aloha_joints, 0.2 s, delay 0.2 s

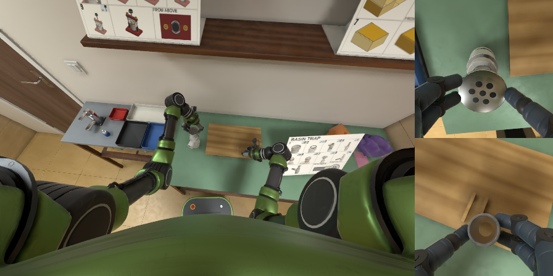R joints 28 -12 103 46 -100 36, 441 -268 919, 51 12 -85, 32 -95 6, 24, tips 0 -21 144, 12 20 147, -12 20 147. L joints -9 18 87 43 -108 94, 543 74 1006, -2 -1 -100, -32 -95 2, 48, tips 0 32 145, 12 -33 146, -12 -34 146. Torso joints 778. Base. Camera 97 -2 1764, 46 -1 -89, -2 -100 0
[-0.157, 0.323, 1.512, 0.745, -1.892, 1.633, 0.38, 0.000, 0.032, 0.145, 0.012, -0.033, 0.146, -0.012, -0.034, 0.146, 0.483, -0.211, 1.799, 0.801, -1.738, 0.623, 0.19, 0.000, -0.021, 0.144, 0.012, 0.020, 0.147, -0.012, 0.020, 0.147, 0.778, 0.000, 0.000, 0.000]

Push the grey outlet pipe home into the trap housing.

[-0.156, 0.323, 1.509, 0.747, -1.891, 1.632, 0.27, 0.000, 0.017, 0.141, 0.012, -0.021, 0.144, -0.012, -0.021, 0.144, -0.057, -0.185, 1.952, 0.369, -1.872, 0.825, 0.07, 0.000, -0.010, 0.140, 0.012, 0.009, 0.144, -0.012, 0.010, 0.144, 0.778, 0.000, 0.000, 0.000]
